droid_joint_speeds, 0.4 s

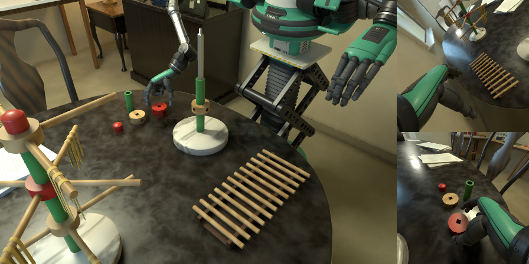R joints 93 48 -119 113 21 -63 147, 541 -156 36, 34 36 -87, 74 -68 0, 73, tips 15 3 125, 24 91 125, 7 91 125, -10 40 66, -22 39 60. L joints 64 113 -44 119 100 -60 14, 411 444 313, 0 0 -100, -100 0 0, 96, tips 15 12 123, 21 -106 124, 4 -106 125, -13 -107 122, -28 -104 102. Torso joints 230. Base. Camera 1019 674 627, -50 -61 -61, -78 63 0

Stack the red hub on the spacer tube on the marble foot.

[-0.16, -0.05, 0.12, -0.11, -0.05, 0.01, -0.03, 0.24, 0.000, 0.000, 0.000, 0.000, 0.000, 0.000, 0.000, 0.000, 0.000, 0.000, 0.000, 0.000, 0.000, 0.000, 0.000, 0.00, 0.00, 0.00, 0.00, 0.00, 0.00, 0.00, 0.00, 0.000, 0.000, 0.000, 0.000, 0.000, 0.000, 0.000, 0.000, 0.000, 0.000, 0.000, 0.000, 0.000, 0.000, 0.000, -0.001, 0.000, 0.000, 0.000]
